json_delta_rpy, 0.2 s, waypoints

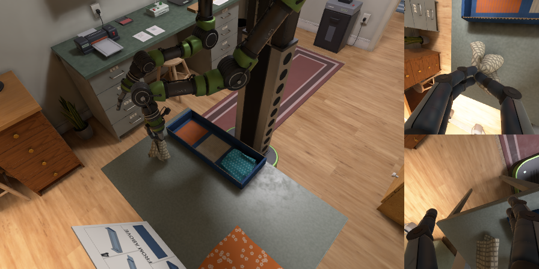R 549 -239 152, 17 -4 -98, -94 29 -17, 126, tips 0 -74 146, 12 73 147, -12 73 147. L 587 8 167, 3 -34 -94, -10 93 -35, 0, tips 0 15 144, 12 1 145, -12 1 146. Base. Camera 828 678 950, -38 -52 -77, -75 65 -7

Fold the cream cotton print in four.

{"right": {"position": {"x": -7.6, "y": 36.3, "z": -0.9}, "rotation": {"roll": 7.6, "pitch": -0.3, "yaw": -0.6}, "grip": 0.86, "thumb": {"thumb_x": 0.0, "thumb_y": 11.0, "thumb_z": -0.2}, "index": {"index_x": 0.0, "index_y": -10.9, "index_z": -0.2}, "middle": {"middle_x": 0.0, "middle_y": -10.8, "middle_z": -0.2}}, "left": {"position": {"x": -0.4, "y": 9.4, "z": 2.9}, "rotation": {"roll": 0.0, "pitch": 0.0, "yaw": -5.5}, "thumb": {"thumb_x": 0.0, "thumb_y": -3.9, "thumb_z": -1.3}, "index": {"index_x": 0.0, "index_y": 2.7, "index_z": -1.2}, "middle": {"middle_x": 0.0, "middle_y": 3.6, "middle_z": -1.5}}, "base": {"forward": 0.1, "left": -0.1, "turn_left": 0.0}}
